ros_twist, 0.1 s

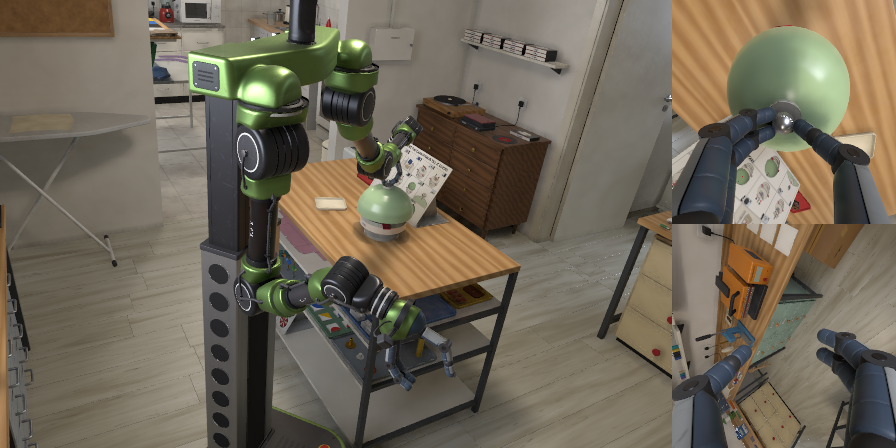R 503 -363 384, 61 -12 -78, -79 0 -62, 72, tips 0 -45 145, 12 44 147, -12 44 147. L 71 819 244, 7 1 -100, -97 -24 -7, 19, tips 0 19 145, 12 -18 146, -12 -16 147. Base. Camera 578 -1159 1093, -30 83 -47, 92 38 9

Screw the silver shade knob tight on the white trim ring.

right_twist: {linear: {x: 0.000, y: 0.000, z: 0.000}, angular: {x: 0.00, y: 0.00, z: 0.00}}
right_gripper: {position: 0.072}
right_thumb: {thumb_x: 0.000, thumb_y: 0.000, thumb_z: 0.000}
right_index: {index_x: 0.000, index_y: 0.000, index_z: 0.000}
right_middle: {middle_x: 0.000, middle_y: 0.000, middle_z: 0.000}
left_twist: {linear: {x: 0.003, y: 0.003, z: 0.000}, angular: {x: 0.08, y: -0.03, z: -0.04}}
left_gripper: {position: 0.015}
left_thumb: {thumb_x: 0.000, thumb_y: 0.043, thumb_z: 0.001}
left_index: {index_x: 0.000, index_y: 0.000, index_z: 0.000}
left_middle: {middle_x: 0.000, middle_y: 0.000, middle_z: 0.000}
cmd_vel: {linear: {x: 0.000, y: 0.000}, angular: {z: 0.00}}
